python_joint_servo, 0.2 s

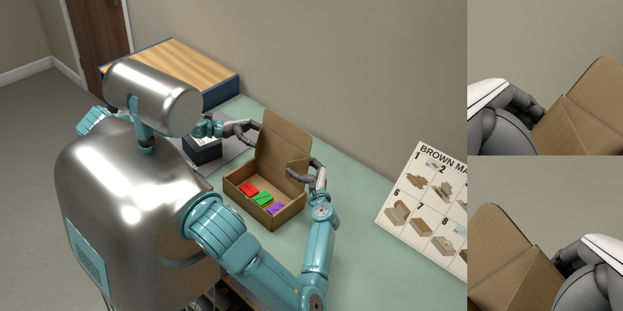R joints 25 36 -30 100 104 -25 23, 518 -86 180, 1 100 -9, 100 -1 2, 46, tips 15 12 124, 21 75 126, 4 71 126. L joints 37 45 -50 98 136 -14 1, 521 81 180, -1 -100 -10, -100 1 -2, 41, tips 14 -15 124, 21 -72 126, 4 -71 126. Torso joints 347. Base. Camera -326 -693 1146, 51 54 -67, 73 -69 0
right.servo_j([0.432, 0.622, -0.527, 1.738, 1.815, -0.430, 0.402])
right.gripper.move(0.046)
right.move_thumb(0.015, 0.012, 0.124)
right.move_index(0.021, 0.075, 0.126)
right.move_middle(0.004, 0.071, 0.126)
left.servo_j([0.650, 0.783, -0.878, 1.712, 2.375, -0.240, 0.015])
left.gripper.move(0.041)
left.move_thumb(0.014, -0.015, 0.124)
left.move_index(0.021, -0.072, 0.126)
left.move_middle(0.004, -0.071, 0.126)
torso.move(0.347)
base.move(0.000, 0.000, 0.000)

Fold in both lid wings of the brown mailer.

right.servo_j([0.452, 0.619, -0.546, 1.727, 1.801, -0.425, 0.438])
right.gripper.move(0.044)
right.move_index(0.021, 0.068, 0.126)
right.move_middle(0.004, 0.073, 0.126)
left.servo_j([0.674, 0.776, -0.905, 1.703, 2.378, -0.229, 0.045])
left.gripper.move(0.023)
left.move_thumb(0.016, -0.022, 0.123)
left.move_index(0.021, -0.069, 0.125)
left.move_middle(0.004, -0.070, 0.124)
